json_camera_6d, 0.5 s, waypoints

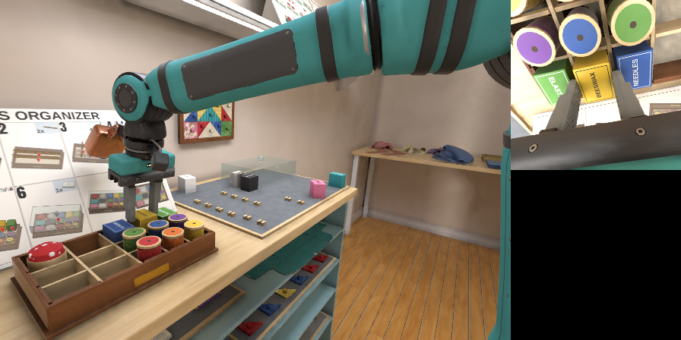R -228 84 544, -15 94 30, -61 15 -77, 38. Camera 1136, 4 -97 -22
{"arm": {"position": [-0.228, 0.084, 0.544], "rotation": [0.774, 0.304, -0.555, -0.614, 0.149, -0.775], "gripper": 0.038}}

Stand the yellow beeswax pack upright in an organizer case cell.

{"arm": {"position": [-0.228, 0.085, 0.545], "rotation": [0.774, 0.304, -0.555, -0.614, 0.149, -0.775], "gripper": 0.033}}
